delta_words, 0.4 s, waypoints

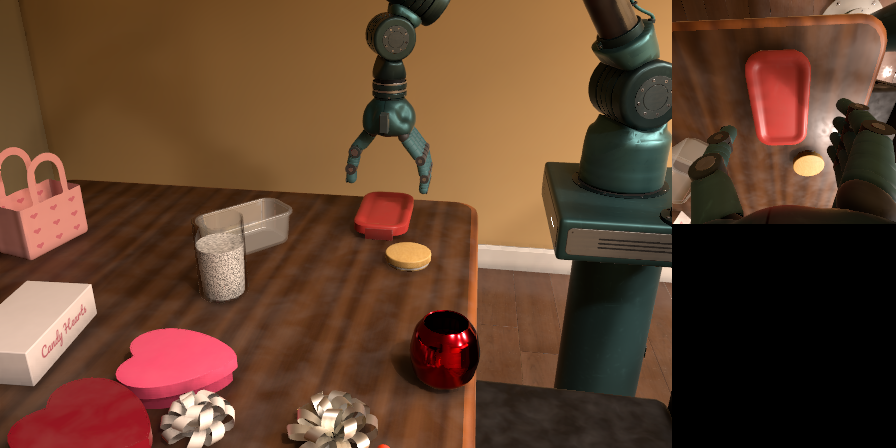R 89 415 1132, 0 100 -1, 98 0 -21, 118, tips 0 -69 145, 35 67 147, 12 67 147, -12 67 147, -35 67 147. Camera 508, -1 41 91, 100 2 0

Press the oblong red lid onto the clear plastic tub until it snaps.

R left 6 down 7 away 9 ccw 1 open 1t500500499i500499501m500500501r500500501l500500501
